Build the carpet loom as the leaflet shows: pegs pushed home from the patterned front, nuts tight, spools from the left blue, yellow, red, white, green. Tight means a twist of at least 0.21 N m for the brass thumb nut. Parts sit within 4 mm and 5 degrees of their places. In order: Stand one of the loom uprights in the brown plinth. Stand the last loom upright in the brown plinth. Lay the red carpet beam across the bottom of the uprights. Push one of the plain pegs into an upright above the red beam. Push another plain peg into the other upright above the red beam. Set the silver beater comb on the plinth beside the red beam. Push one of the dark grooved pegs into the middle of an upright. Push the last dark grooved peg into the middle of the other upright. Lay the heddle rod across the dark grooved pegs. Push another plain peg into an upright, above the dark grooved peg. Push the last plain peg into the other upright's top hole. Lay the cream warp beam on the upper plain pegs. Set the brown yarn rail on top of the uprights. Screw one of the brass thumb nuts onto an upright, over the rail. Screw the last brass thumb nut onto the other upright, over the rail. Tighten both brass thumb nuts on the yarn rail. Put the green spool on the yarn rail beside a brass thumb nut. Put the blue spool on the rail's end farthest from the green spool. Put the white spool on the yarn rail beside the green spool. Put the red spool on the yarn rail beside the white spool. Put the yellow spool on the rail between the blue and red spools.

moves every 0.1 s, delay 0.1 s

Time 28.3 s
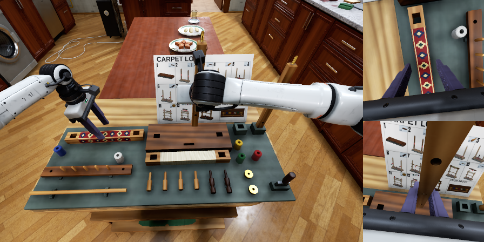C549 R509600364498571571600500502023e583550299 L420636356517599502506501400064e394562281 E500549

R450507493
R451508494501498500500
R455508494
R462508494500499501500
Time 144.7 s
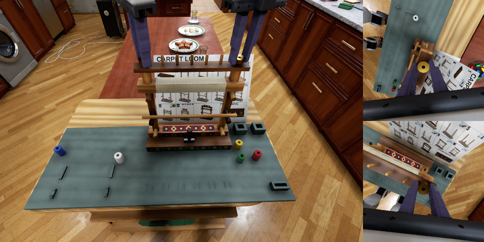C549 R538560358500600500597500526028e578514298 L474561356500600500456500590028e430506296 E500549

R500500500500558500500 L500500500500557500500
R499500500500558500500 L500500500500558500500
R499500500500558500500 L500500500500558499500
R500501500500559500500 L500500500500558499500
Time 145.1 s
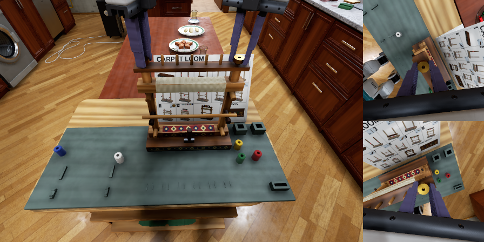C549 R538560359500600501581500442028e579513298 L474561356500600500541501591028e430508297 E500549

R500501500500559500500 L500500500500558500500
R500501500500558501500e501495499 L501500501501558500500
R500501499500558501500 L501501501500558500500
R500500499500559500500 L500501500500558500500
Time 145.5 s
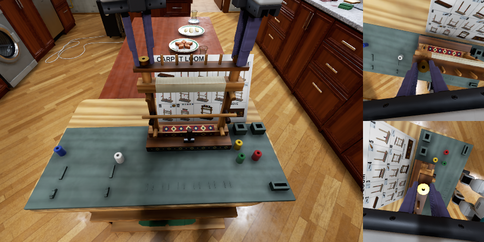C549 R539561359501600500506500400028e578512298 L473561356500600500596500526028e430510297 E500549

R500500500500559500500 L500501500500558500500
R499500501500558501500 L500501500500558500500
R499500500500558501500 L500500500500558500500
R500500500500558500500 L500501500500559500500
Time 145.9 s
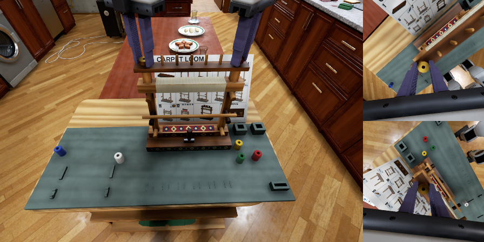C549 R539561358501600500425500433028e579511297 L473561356500600500581500442028e429511298 E500549

R500500500500558500500 L500501500500558500500
R500500501500559500500 L500501500500558500500
R500500501500559500500 L500500500500558500500
R500500500500558500500 L500500500500558500500
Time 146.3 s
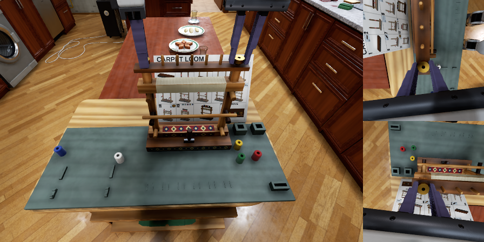C549 R539561358500600500401500516028e578510297 L474561356500600500506500400028e429513298 E500549

R500501500500558500500 L500500500500558500500e500500500
R500501500500559500500e500494497 L500500500500558500500
R500501500500559500500 L500500500500558500500
R500501500500558500500 L500500501500558500500
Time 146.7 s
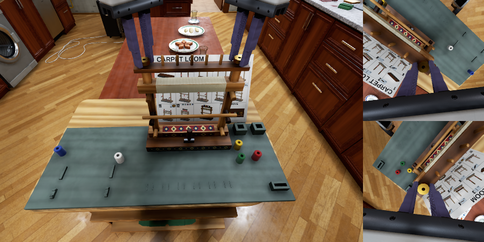C549 R538561358500600500451500587028e578508296 L474561356500600500426500433028e429513298 E500549

R501500500500558500500 L500500501500558500500
R501500500500559500500 L501500500500558501500
R500500500500555500510 L501500500500554500514
R500500500500533500500 L500500500500534500510
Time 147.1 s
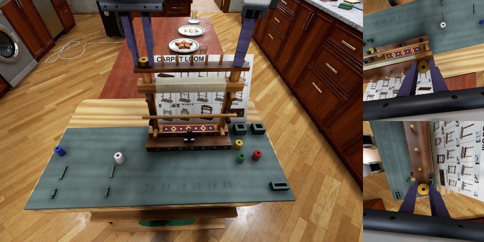C549 R538561358500600500538500593028e578506296 L474561356500600500401500515028e429514299 E500549

R499500500500511500500 L500500500
hold
hold
hold
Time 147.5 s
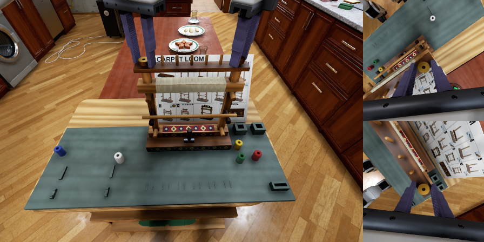C549 R538561358500600500564500577038e578506295 L474561356500600500410500544038e430514299 E500549

R500500500500496500500 L500500500500496500500
R501500500500475500500 L500500500500475500500
R501501500500453500500 L500500500500453500500
R500501500500444500500 L500500500500444500500
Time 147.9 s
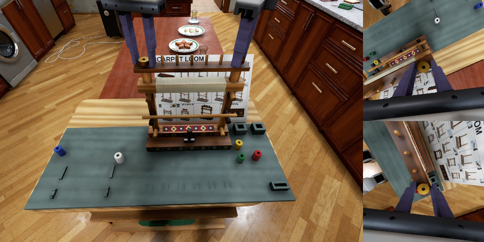C549 R538561358500600500541500591038e578506295 L474561356500600500402500518038e430514299 E500549

R500500500500442500500 L500500500500442500500
R499499500500441500500 L500500500500441500500
R499500500500441500500 L500500500500442500500
R500501500500442500500 L500500500500442500500e499495498
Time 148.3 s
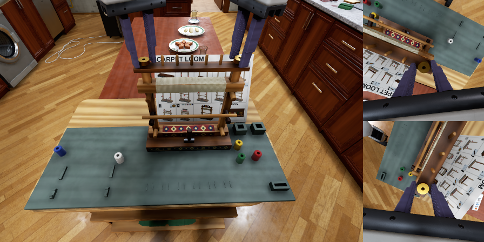C549 R538561358499600500455500589038e579508296 L474561356500600500424500435038e430514299 E500549

R500500500500442500500 L500500500500442500500
R501500500500442500500 L500500500500442500500
R500500500500442500500 L500500500500441500500
R500500500501441500500 L500500500500441500500
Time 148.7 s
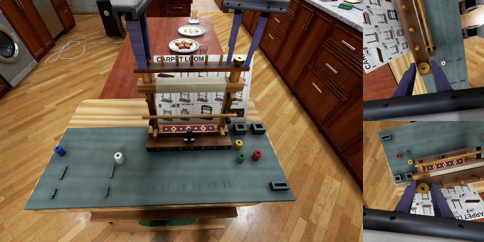C549 R539561358500600499402500521038e578510297 L474561356500600500503500400038e430512298 E500549

R500500500501441500500 L500500500500442500500
R500500500500442500500 L500500500501442500500
R500500500500442500500 L500500500501442500500
R500500500500442500500e499499500 L499500500500442500500
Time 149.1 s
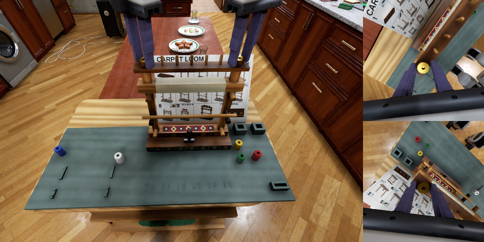C549 R539561358500600500423500436038e579512297 L474561356500600500580500440038e429511298 E500549

R500500500500442500500 L500500500500441500500
R500500500500441500500 L501500500500441500500
R500500500500441500500 L500500500500442500500
R500500500500442500500 L500500500500442500500e500494498
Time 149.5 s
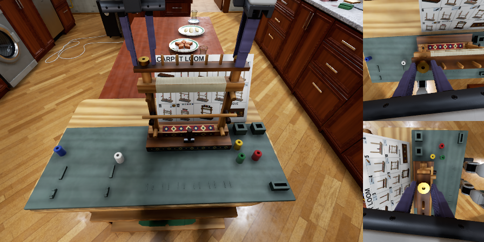C549 R539561358500600500502500400038e579512297 L474561356500600500597500525038e430510297 E500549

R500500500500442500500 L500500500500442500500
R500500500500442500500 L500500500500442500500
R500500500500442500500 L500500500500442500500
R500500500500442499500 L500499500500442500500
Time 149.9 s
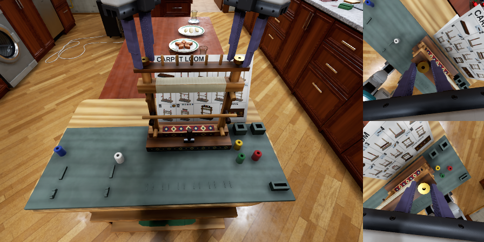C549 R538561359500600500579501438038e579513298 L474561356500600500542500591038e430508297 E500549

R500500500500441499500 L500499500500441500500
R499500500500441500500 L500500500500441500500
R500500501500446500500 L500500500500446500500
R501501500500467500500 L500500500500467500500
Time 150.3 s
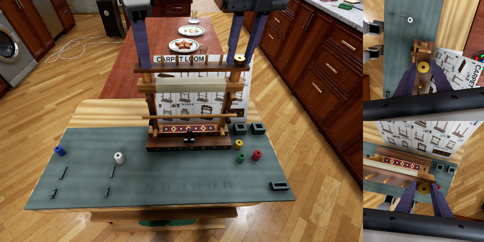C549 R538561358500600500597500522038e579514298 L474561356500600500456500590038e430507296 E500549

R500500500500489500500 L500500500500489500500
hold
R500500500500500500500 L500500500500500500500
hold
R500500500500500500487 L500500500500500500487
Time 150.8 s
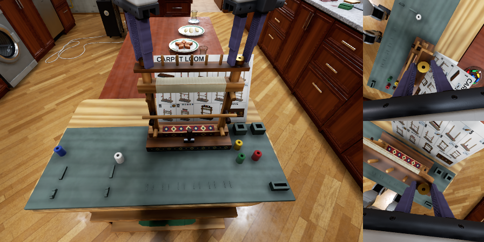C549 R538561358500600500591500541038e579515298 L474561356500600500439500579038e430506296 E500549

hold
hold
hold
R500500500500504500500 L500500501500504500500
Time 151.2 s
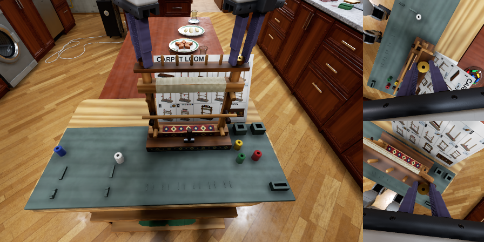C549 R538561358500600500591500541029e579515298 L474561356500600500439500579029e430506296 E500549

R500500500500525500500 L500500500500525500500
R500500500500547500500 L500500500500547500500
R500499499500556500500 L500500500500557500500
R500499499500558500500 L500500500500558500500
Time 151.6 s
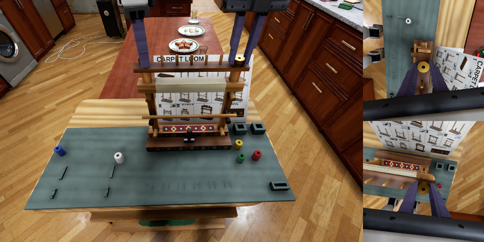C549 R538561359500600500600500494029e579515298 L474561356500600500483500599029e430507296 E500549

R500499500500559500500 L500500499500558500500
R500499500500559500500e499496499 L500500499500559500500
R500500500500558500500 L500500500500559500500
R500500500500558500500 L500500500500558500500
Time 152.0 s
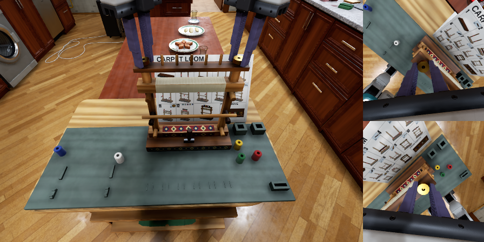C549 R539561359501600500558500418029e579514298 L474561356500600500566500575029e430509297 E500549

R499500500500558500500 L500500500500558500500
R499500500500558500500 L500500500500559500500
R499500500500558500500 L500500500500559500500
R500500499500559500500e501495498 L501500499500558500500
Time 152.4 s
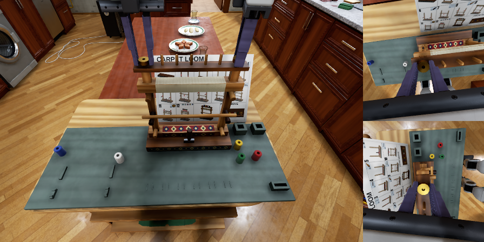C549 R539561359501600500473500404029e578513298 L473561356500600500600500495029e430511297 E500549

R500500499500559500500 L501501499500558500500
R500500500501558501500 L501501500500559500500
R499500501501558500500 L501501500500559500500
R500500501500558500500 L501501500500558500500
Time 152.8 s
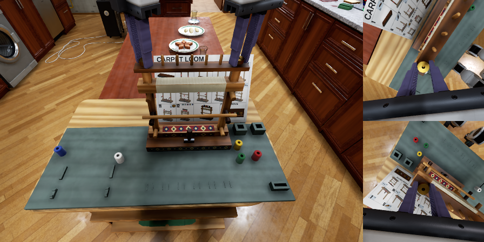C549 R539561358500600500408500461029e579511297 L473561356500600500558500419028e429512298 E500549

R499500500500558500500 L500501501500558500500
R500500500500559500500 L500501501500559500500
R500500500500559500500 L500501500500559500500
R500500500500558500500 L500501500500558500500
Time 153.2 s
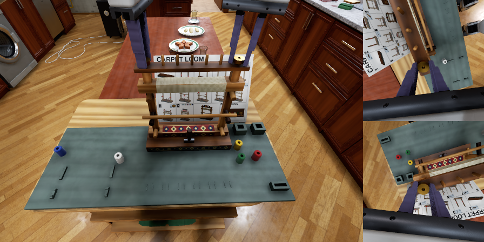C549 R539561358500600500412500548029e579510297 L474561356500600500473500404028e429513298 E500549

R500500500500558500500e500494497 L500501500500558500500
R500500500500558500500 L500501500500559500500
R500500500500559500500 L500501500500559500500
R500500500500559500500 L499501500500558500500
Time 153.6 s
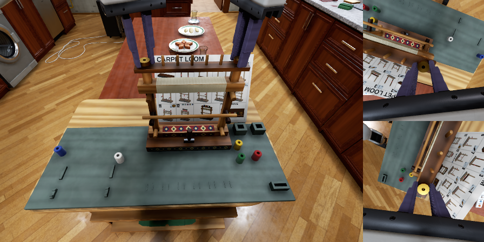C549 R538561358500600500482500598029e578508296 L474561356500600500408500461028e429514299 E500549

R501500500500558500500 L499501500500558500500
R501500500500554500514 L500501500501554500514
R501500500500534500509 L500501500501534500509
L500501500500512500500
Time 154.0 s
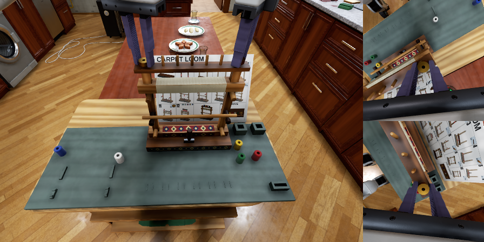C549 R538561358500600500560500580029e578507296 L474561356500600500408500540028e429515299 E500549

hold
R499500500500500500500
hold
R500500500500496500500 L500500500500496500500
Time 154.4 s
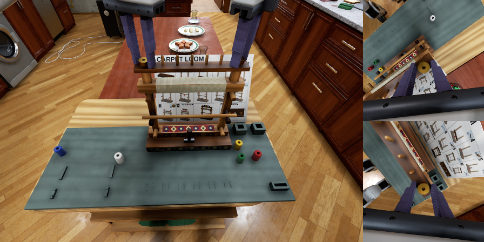C549 R538561358500600500563500578038e578506295 L474562356500600500410500544037e429515299 E500549

R500500500500475500500 L500500500500475500500e500495499
R500500500500453500500 L500500500500453500500
R501500500500443500500 L500499500500443500500
R501500500500442500500 L500499500500442500500
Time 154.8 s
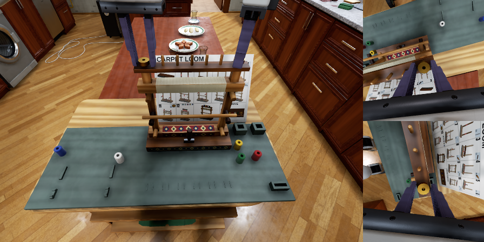C549 R538561358499600500519500598038e578507296 L474562356500600500400500497037e429514298 E500549

R500500500500442500500 L500499500500442500500
R500500500500441500500 L500500500500442500500
R500500500500441500500 L500500501500441500500
R500500501500442500500 L500500501500441500500
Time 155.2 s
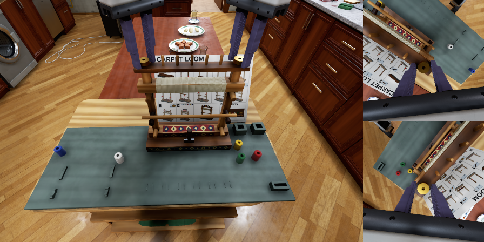C549 R539561358500600499435500576038e579509297 L474562356500600500439500420037e429513298 E500549

R500500500500442500500 L500500500500442500500
R500500500501442500500 L500500500500442500500
R500500500501442500500 L500500500500442500500
R500500500500441500500e499499500 L500500500500442500500
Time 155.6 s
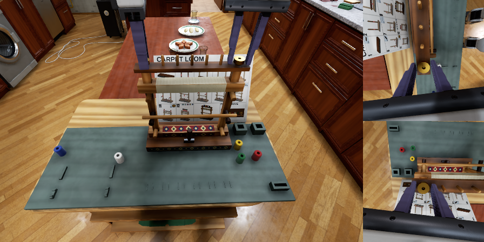C549 R539561358500600500400500498038e579511297 L473562356499600500524500403037e430512298 E500549

R500500500500441500500 L500500500501442500500
R499499501500442500500 L500499500501441500500
R500500500500442500500 L500499500500441500500
R500501500500442500500 L500500500500442500500
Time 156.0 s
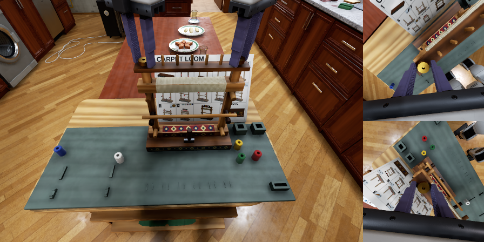C549 R539561358500600500439500420038e579511297 L473561356500600500591500459037e429511298 E500549

R500501500500442500500 L500500500500442500500e498495497
R499500500500442500500 L500500499500442500500
R500500500500441500500 L500500500500442500500
R500500500500441500500 L500500500500442500500
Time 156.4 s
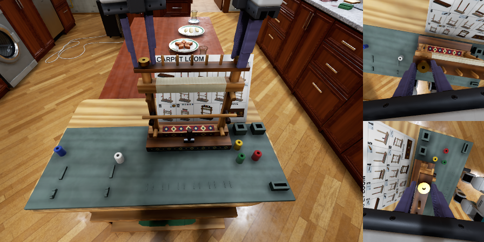C549 R538561359500600501524500403038e579513298 L474561355500600500589500545037e430510297 E500549

R500500500500442500500 L500500500500441500500
R500500500500442499500 L500500500500441500500
R500500500500442499500 L500500500500442500500
R500500500500442500500 L500500500500442500500
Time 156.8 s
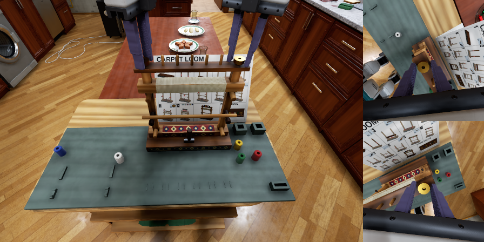C549 R538561359500600501591500458038e579514298 L474561356500600500521500598037e429508297 E500549

R500500500500442500500 L500500500500442500500
R500501500500446500500 L500500500500446500500
R500501500500466500500 L500500500500466500500
R500500500500488500500
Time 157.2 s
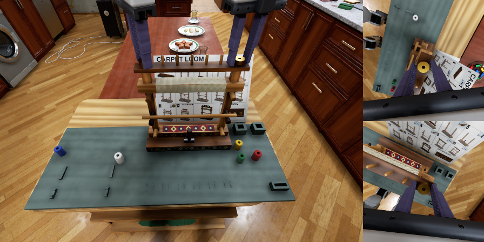C549 R538561358499600500593500538038e579515298 L474561356500600500443500582037e429507296 E500549

hold
L500500500500500500500
hold
hold
R500500500500500500487 L500500500500500500488
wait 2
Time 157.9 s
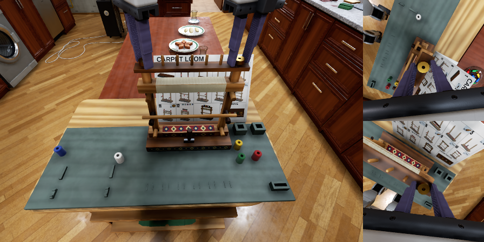C549 R538561358499600500591500542038e579515298 L474561356500600500439500579037e430507296 E500549

hold
hold
L500500500500500500496
R500500500500504500500 L500500500500504500500
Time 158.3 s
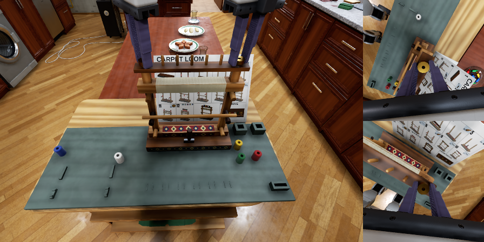C549 R538561358499600500591500542029e579515298 L474561356500600500439500579029e430507296 E500549

R500500500500525500500 L500500500500525500500
R500500500500547500500 L500500500500547500500
R500500500500556500500 L500500500500557500500
R500500500500558500500 L500500501500559500500e501501501
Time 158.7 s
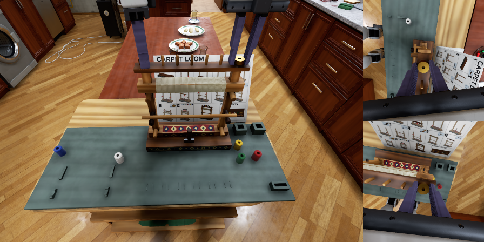C549 R538561358500600501600500495029e579515298 L474561356500600500483500599029e429507296 E500549

R500500500500559500500 L500500501500558500500
R500500500500559500500e499495499 L500500500500558500500
R499500500500558500500 L500500500500559500500
R499500500500558500500 L500500500500559500500
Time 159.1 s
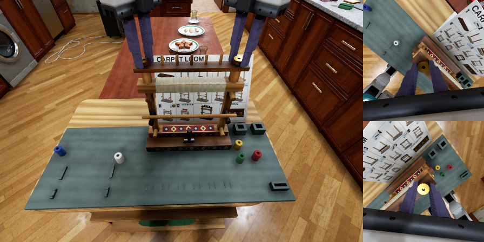C549 R538561359500600501558500419029e579514298 L474562356500600500567500575029e430509297 E500549

R500500500500558500500 L500500499500558500500
R500500499500559501500 L501500499500558500500
R500500499500559501500 L500500500500559500500
R499500499500558500500 L500501500500559500500
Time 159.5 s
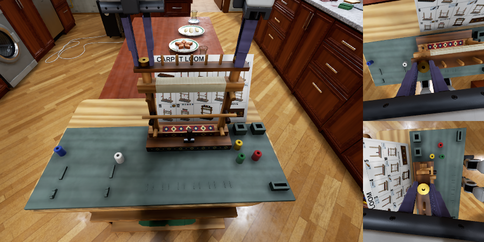C549 R539561358501600500473501404029e579513298 L474562356500600500600500495029e429510297 E500549

R499500500500558500500 L500501500500558500500
R499500500500558500500 L500500500500558500500
R500500501500559501500e500494498 L500500500500559500500
R500500500500559501500 L500501500500559500500
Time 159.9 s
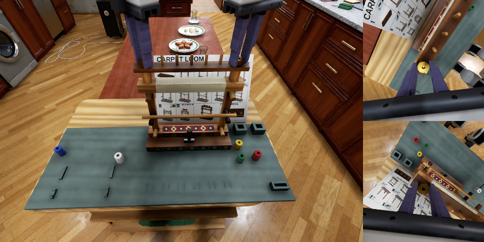C549 R539561358501600500408501461029e579512297 L473562356500600500558500419029e429512298 E500549

R500500500500558500500 L500501500500558500500
R500500501500558500500 L500501500500558500500
R500500501500559500500 L500501500500559500500
R500500500500559500500 L500501501500559500500
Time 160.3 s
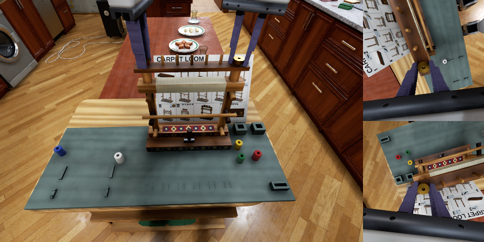C549 R538561358500600499412500547029e579510297 L474562356500600500473500404029e429513298 E500549

R500500500500558500500 L500501501500558500500
R500500500500558500500 L500501500500558500500
R500500500500558500500 L500501500500559500500
R499499500500558500500 L500501500500559500500
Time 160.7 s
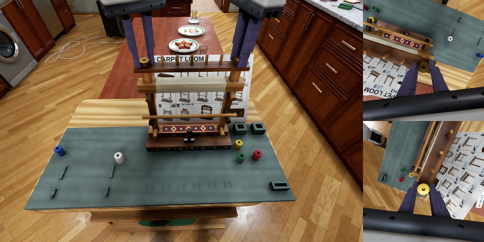C549 R538561358500600500482500598029e578509296 L474562356500600500408500461029e429514299 E500549

R500499500500559500500 L500501500500558500500
R500500500500555500514 L500501500500554500514
R500500500500534500509 L500501500500534500509
L500500500500512500500
